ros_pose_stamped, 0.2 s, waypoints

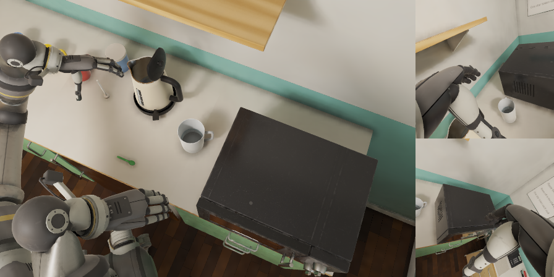R 428 67 1510, 0 0 -100, 100 0 0, 81, tips 13 -10 103, 18 89 104, 3 89 105, -11 90 102, -24 88 86. L 413 429 1389, 20 -40 -90, -98 -12 -16, 81, tips 13 23 96, 18 -102 96, 3 -102 97, -11 -103 94, -24 -99 77. Camera 523 -74 2134, 12 34 -93, 93 -36 -1
right_pose: {position: {x: 0.4279, y: 0.0670, z: 1.5096}, orientation: {x: -0.707, y: -0.707, z: 0.000, w: 0.002}}
right_gripper: {position: 0.0806}
right_thumb: {thumb_x: 0.0125, thumb_y: -0.0103, thumb_z: 0.1033}
right_index: {index_x: 0.0178, index_y: 0.0890, index_z: 0.1043}
right_middle: {middle_x: 0.0033, middle_y: 0.0895, middle_z: 0.1053}
right_ring: {ring_x: -0.0106, ring_y: 0.0899, ring_z: 0.1022}
right_little: {little_x: -0.0237, little_y: 0.0878, little_z: 0.0858}
left_pose: {position: {x: 0.4128, y: 0.4286, z: 1.3891}, orientation: {x: 0.718, y: -0.658, z: 0.213, w: 0.081}}
left_gripper: {position: 0.0806}
left_thumb: {thumb_x: 0.0130, thumb_y: 0.0232, thumb_z: 0.0959}
left_index: {index_x: 0.0175, index_y: -0.1025, index_z: 0.0961}
left_middle: {middle_x: 0.0033, middle_y: -0.1024, middle_z: 0.0974}
left_ring: {ring_x: -0.0106, ring_y: -0.1030, ring_z: 0.0940}
left_little: {little_x: -0.0238, little_y: -0.0990, little_z: 0.0769}

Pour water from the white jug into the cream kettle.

right_pose: {position: {x: 0.4264, y: 0.0665, z: 1.5097}, orientation: {x: -0.707, y: -0.707, z: 0.000, w: 0.001}}
left_pose: {position: {x: 0.4507, y: 0.4296, z: 1.3105}, orientation: {x: 0.721, y: -0.593, z: 0.340, w: 0.113}}
left_thumb: {thumb_x: 0.0129, thumb_y: 0.0236, thumb_z: 0.0960}
left_index: {index_x: 0.0175, index_y: -0.1021, index_z: 0.0954}
left_middle: {middle_x: 0.0033, middle_y: -0.1021, middle_z: 0.0971}
left_ring: {ring_x: -0.0106, ring_y: -0.1028, ring_z: 0.0941}
left_little: {little_x: -0.0244, little_y: -0.0997, little_z: 0.0761}
